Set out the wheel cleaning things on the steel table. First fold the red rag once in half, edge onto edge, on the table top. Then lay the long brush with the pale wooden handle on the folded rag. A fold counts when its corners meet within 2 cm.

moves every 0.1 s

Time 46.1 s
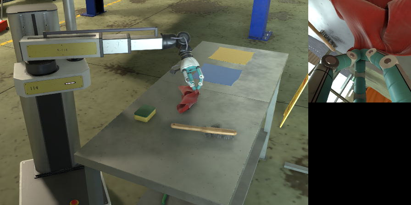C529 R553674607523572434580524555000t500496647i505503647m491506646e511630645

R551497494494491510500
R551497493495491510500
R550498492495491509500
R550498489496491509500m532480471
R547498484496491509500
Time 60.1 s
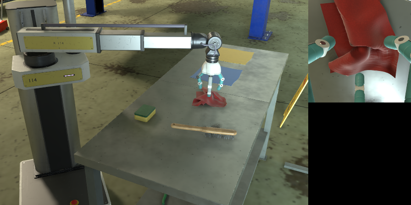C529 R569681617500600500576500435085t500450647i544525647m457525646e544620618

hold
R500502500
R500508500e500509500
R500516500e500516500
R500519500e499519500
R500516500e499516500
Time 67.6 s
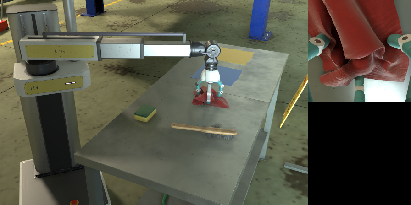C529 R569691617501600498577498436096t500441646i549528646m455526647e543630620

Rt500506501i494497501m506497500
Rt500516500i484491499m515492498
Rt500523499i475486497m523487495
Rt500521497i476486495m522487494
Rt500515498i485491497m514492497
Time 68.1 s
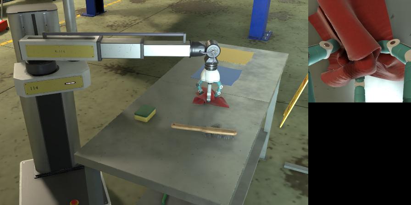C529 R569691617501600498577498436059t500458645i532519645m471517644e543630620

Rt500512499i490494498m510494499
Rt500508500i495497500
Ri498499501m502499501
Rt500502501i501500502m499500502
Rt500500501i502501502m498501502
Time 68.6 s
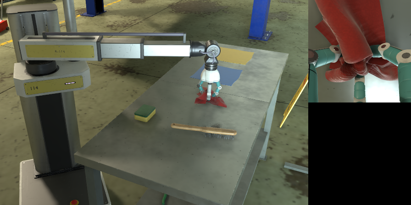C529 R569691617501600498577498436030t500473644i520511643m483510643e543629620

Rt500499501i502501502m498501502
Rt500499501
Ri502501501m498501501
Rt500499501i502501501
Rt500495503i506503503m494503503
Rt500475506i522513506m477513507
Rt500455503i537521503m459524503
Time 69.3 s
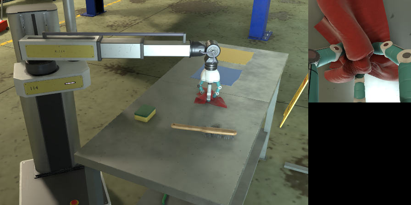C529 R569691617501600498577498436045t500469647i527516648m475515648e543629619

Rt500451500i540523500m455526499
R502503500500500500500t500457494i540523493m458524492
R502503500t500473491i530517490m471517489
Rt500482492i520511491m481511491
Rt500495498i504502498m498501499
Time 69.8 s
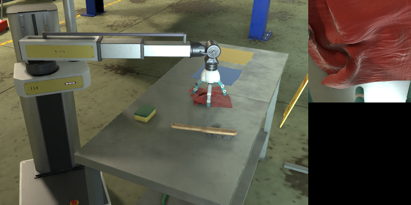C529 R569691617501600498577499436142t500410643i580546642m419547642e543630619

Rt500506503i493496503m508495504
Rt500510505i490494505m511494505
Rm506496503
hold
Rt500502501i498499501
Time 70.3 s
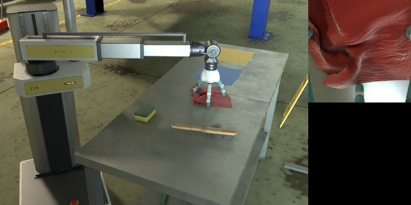C529 R569691617501600498577498436142t500417646i572541646m428541646e543630619

Rt500502501
Rt500503501
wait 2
R500499500
R500495500e499495501
R500487500e499487501
R500479500t500499500e499481500
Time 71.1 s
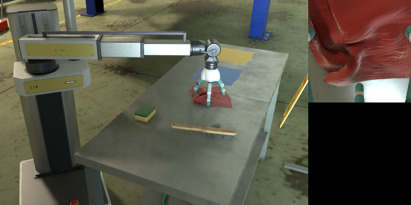C529 R569689617501600498577498436142t500419647i571541646m429541647e543627619

R500475500e499477500
R500478500e499478500
R499485500e499485500
hold
R500499500
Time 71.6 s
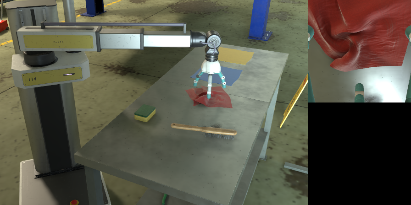C529 R569680617501600498577498436142t500418647i571541646m429541647e543618619

hold
hold
R499500501500498500500t500501500m501500500
R498500503500495500500t500504500i496498500m504498500
R497500505500492500500t500508500i493496500m507496500
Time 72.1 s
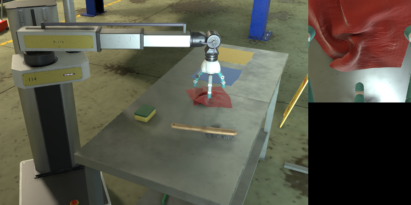C529 R568680618501600498580498440142t500421647i569540647m431539647e542618620

R496500506500489500500t500510500i491495500m509495500
R495500507501487500500t500510500i491495500m509495500
R494500508501486500500t500508500i491495500m509495500
R495500507500488500500t500506500i491495500m509495500
R496500506500490500500t500505500i490494500m509495500
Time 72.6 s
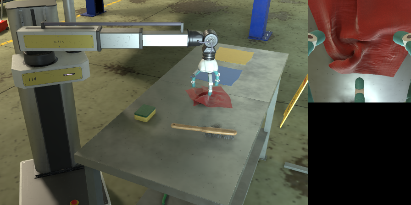C529 R566680622501600499590498457114t500434647i556532647m444532647e540618623

R497500504500492501500t500506500i490494500m510495500
R498500503500494501500t500507500i496498500m504498500
Rt500507500i496498500m504498500
Rt500508500m503498500
Rt500503500i490494499m510494499
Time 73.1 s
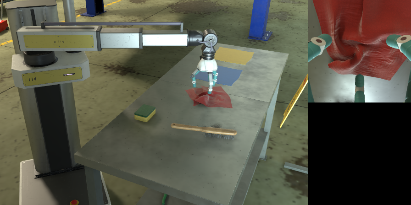C529 R565680623500600499594499465094t500444647i547527647m453527647e540618624

Rt500497500i499499500m500499500
Rt500499500m499500500
R500504500i502501500m498501500e499504500
R500511500t500504500i502501500m499501500e499512500
R500519500e499518500
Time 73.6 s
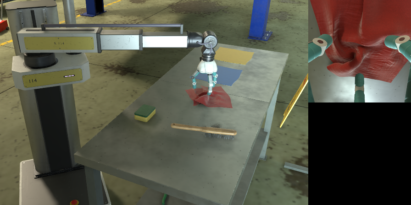C529 R565683623500600499594499465089t500446647i545526647m455526647e540620624

R500521500e499521500
R500518500e499518500
R500510500e499510500
hold
hold
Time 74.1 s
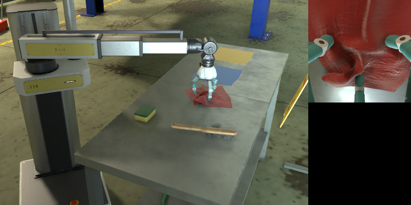C529 R565689623500600499594499465089t500447647i546526647m455526647e540628624

hold
hold
R500501500
R500502500
R500503500
R499503500
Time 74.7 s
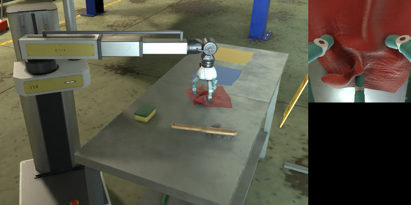C529 R565690623500600499594499465089t500447647i546526647m455526647e540628624

R499504500
R500504500
R500504500
R500504500
R501500500t500500499e500499500
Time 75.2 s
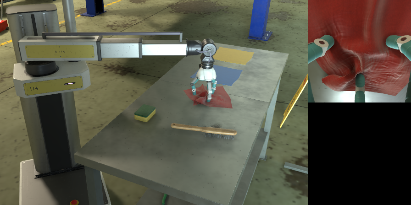C529 R565691623500600499594499465090t500448647i546527646m454527646e540630624

hold
hold
hold
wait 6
Ri500500501
R500501500
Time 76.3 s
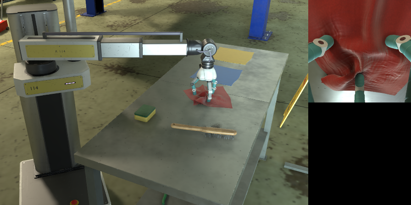C529 R565691623501600499594499465089t500447646i546526647m454526647e539630624

hold
hold
hold
R501501500500500500500t500500501
hold
Rm500500501
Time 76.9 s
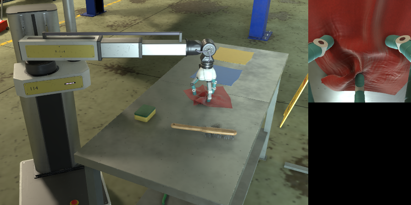C529 R565691623502600499594498465089t500447646i545527647m454527646e539630624

R501501500i501500500
Rt500497501i503501500m497501501
Rt500492501i507504500m493503501
Rt500487500i511506500m489506500
Rt500483499i515508499m485508499
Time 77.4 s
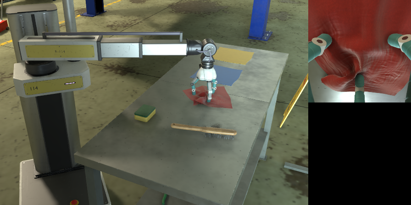C529 R565691623501600499594499465096t500444647i549528647m452528647e540630624

Rt500482498i516509498m482510498
Rt500482497i517509497m482510497
Rt500481496i518510496m482510496
Ri508505500m492505500
Rt500495501i502501502m499501502
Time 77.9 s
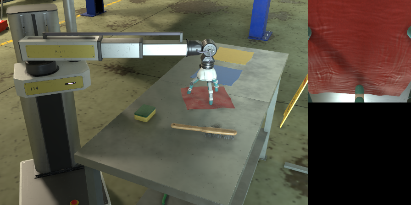C529 R565691623501600499594499465142t500414643i574542644m426543644e539630624

Rt500503503i497499503
Rt500505503m503498502
Ri498499501m502499501
Rt500504501
Rt500503501
Rt500503502
hold
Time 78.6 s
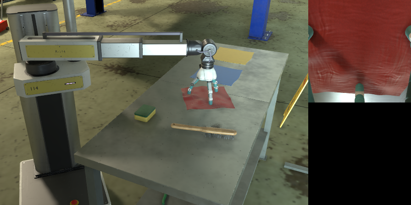C529 R565691623501600499594499465142t500417646i571541647m428541646e539630624

hold
R500499500t500503501
R500493500e498493500
R500484500e498484500
R499477500t500499500e499479500
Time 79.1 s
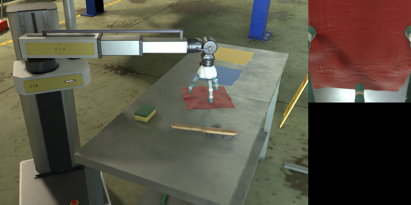C529 R565687623501600499594499465142t500420647i571541647m429541647e539627624

R499476500t500498499e499477500
R500480500e500480500
R500487500e501488500
hold
R500500500
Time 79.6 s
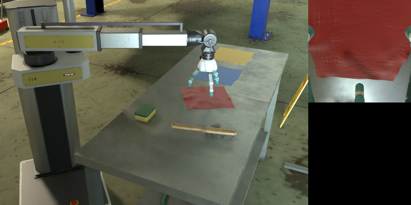C529 R565680623501600499594498465142t500418647i571541647m429541647e539618624

hold
hold
R500500497500497500500t500502500i498499500m502499500
R501500494500494500500t500506500i495497500m505497500
R501500489500490500500t500509500i493496500m507496500
R501500485500487500500t500510500i492495500m508495500
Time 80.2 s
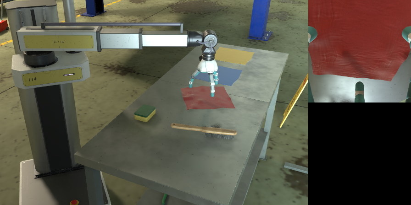C529 R566680622501600499596499471139t500422647i567539647m433539647e539619622

R501500483500484501500t500510500i491495500m509495500
R502500483500483501500t500507500i491495500m509495500
R502500482500482500500t500505500i491495500m509495500
R501500481500482500500t500505500i491494500m510495500
R501500482500482500500t500506500i491494500m510495500
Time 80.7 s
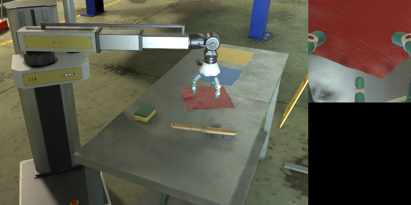C529 R566680611501600500600499504107t500436647i552530647m448530647e541619613

R502500483500483500500t500507500i491494500m509494500
R502500482500483500500t500508500i490495500m509494500
R502500482500483500500t500508500i490495500m510494500
R502500482500482500500t500508500i490495500m510494500
R501500482500483500500t500508500i495497500m505497500
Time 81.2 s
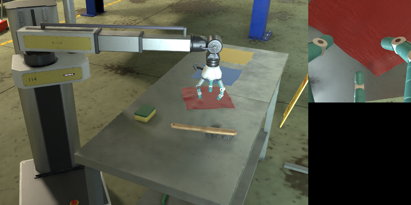C529 R567680602500600500593500536078t500448647i538522647m462522647e542619605

R501500484500485500500t500508500i495497500m504498500
R501500487499487500500t500509500i496498500m504498500
R501500490499490500500t500505500
R501500493500494500500t500505500
R500500497500497500500t500502499i497498499m503498499
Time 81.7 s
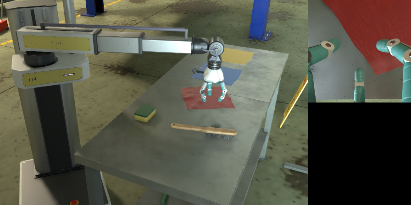C529 R568680595500600500583500555063t500458647i533519647m467519647e543619599

Rt500507499i491495498m508495498
Rt500503500i500500499m500500499
Ri502501500m498501500
R500501500
R500505500e501506499
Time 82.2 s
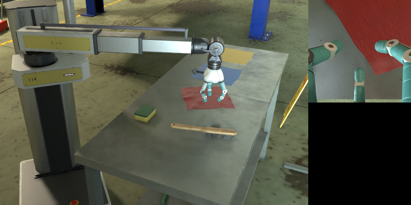C529 R568680595500600500583500556057t500463647i531518646m469518646e543619599

R500513500e500513499
R500519500e500519499
R500519500e500519499
R500512500e500512499
hold
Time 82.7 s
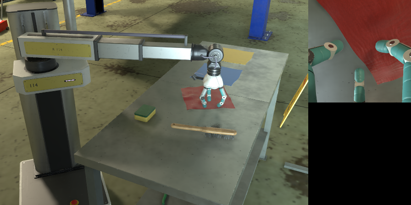C529 R568688595500600500583500556058t500462647i532519646m468518646e543626599

hold
hold
hold
R500500501
R500500502
R500500502
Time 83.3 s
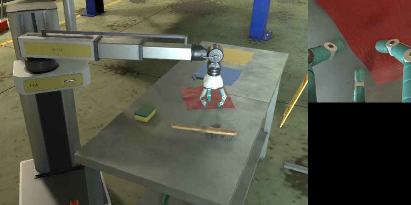C529 R568688596500600500583500556058t500462647i532519646m468518646e543626600

R499500501
hold
hold
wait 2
R500501500
R500502500
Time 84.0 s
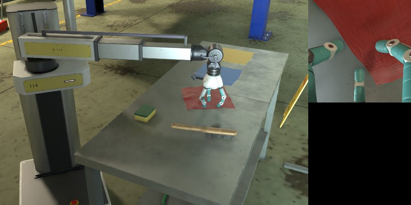C529 R568688596500600500583500556058t500462647i532519646m468518646e543626600

R500503500
R500504500
R500504500
R500504500
R500505500
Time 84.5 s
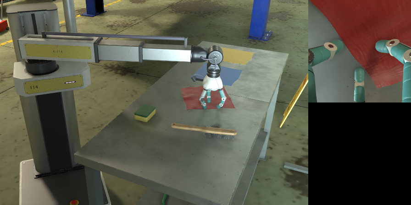C529 R568690596500600500583500556058t500462647i532519646m468518646e543628600

R500505500
R500504500
R500500500
Ri501500501
Ri502500501
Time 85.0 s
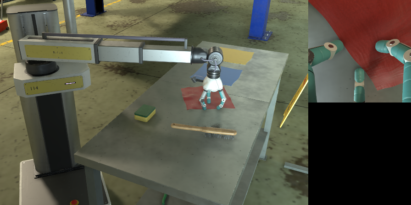C529 R568691596500600500583500556058t500463647i532518646m468518646e543630600

Rm499501501
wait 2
Rt500504500i498499501m503499500
Rt500507500i495497501m506497500
Rt500510500i492495501m509495500
Rt500511500i490494500m510494500
Rt500507498i492495498m508495498
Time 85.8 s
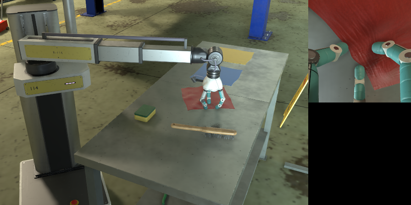C529 R568691596500600500583500556044t500471647i526516646m474515647e543630600

Rt500518493i479487490m522487490
Rt500527486i469482479m532482478
Ri473485483m527485482
Rt500511495i487493493m513492492
Rt500505499i493496498m506496498
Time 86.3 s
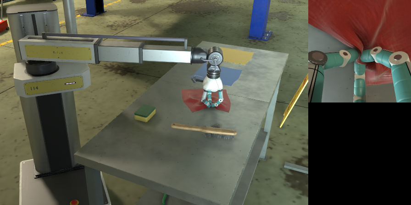C529 R568691596500600500583500556003t500489641i508504639m493505639e543630600

Rt500502501i497499501m502498501
Rt500501501i500500502m500500502
Rt500500501i502501502m498501502
Rt500500502i503502503m497502503
Rt500499502i504502503m497502503
Ri503502502m497502502
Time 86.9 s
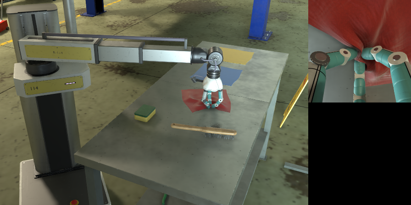C529 R568691596500600500583500556009t500487645i511506644m490506644e543630600

Ri501501501m499500501
Rt500501500
Rt500501500m500500501
R500500497t500489504i510506504m490506504
R500500493t500464507i534520507m466520507
R501500488t500439503i553530503m446531502
R502501484t500442500i552529499m448529499
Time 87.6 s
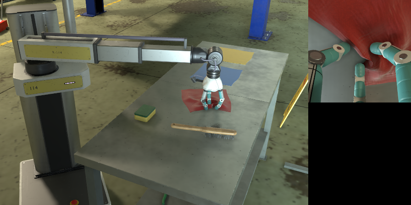C529 R568690595500600500583500556038t500474650i523514649m476514650e543629598

R504504481t500443491i552529490m449528490
R503503506t500515500i476485497m526484496
Rt500558497i451471498m547472499
Rt500567494i447469497m551471498
R503503499t500555485i462478490m539479489
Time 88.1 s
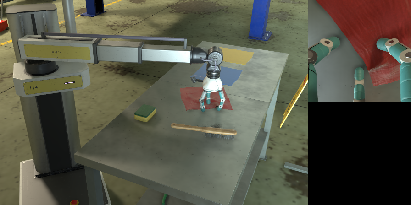C529 R568690593500600500583500556046t500469649i526515649m472515649e543629597

Rt500528488i478488491m525487489
R499499501t500486500i472484492m531483490
R499495499t500482503i470482489m531482488e500495499
R500491500t500484503i476486491m525486491e500491499
R500490500t500491502i481494492m521494492e500490500
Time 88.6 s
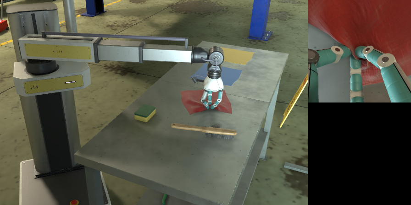C529 R568689593500600500583500556012t500475643i507495647m492495647e543628598

Rt500493502i484499493m517500493
R500499500t500493502i486501494m514501494
Rt500494501i488502495m513502495
Rt500495501i489502496m512502496
Rm511502496
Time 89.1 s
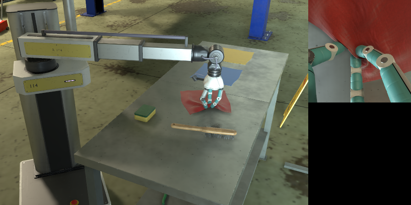C529 R568688593500600500583500556018t500465645i508497649m492497649e543627598

Ri489501496
hold
Rt500492503i502507502m499507502
Rt500473505i533524506m468525506
Rt500462501i558538499m442538499
Rt500465498
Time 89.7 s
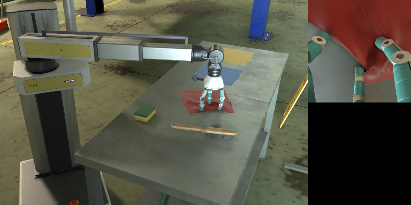C529 R568688593500600500583500556098t500432650i545526655m455526655e543627598

Ri537522491m462522491
Rt500490498
hold
Rt500499499
hold
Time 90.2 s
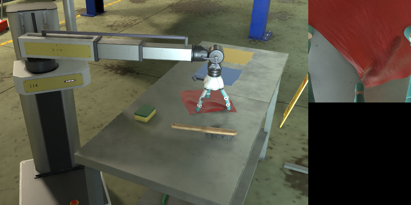C529 R568688593500600500583500556142t500418647i570540646m429541647e543627598

hold
hold
R500498500
R500494500e500494499
R500491500e500491499
R500491500e500492499
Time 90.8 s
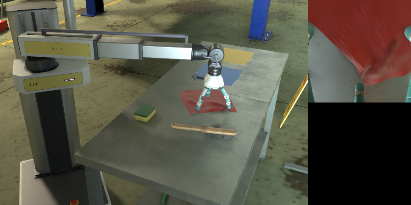C529 R568687593500600500583500556142t500418646i570541646m429541647e543624598

hold
hold
hold
R505500503t500504500i497498500m502499500
R510500505t500507500i494497500m505497500
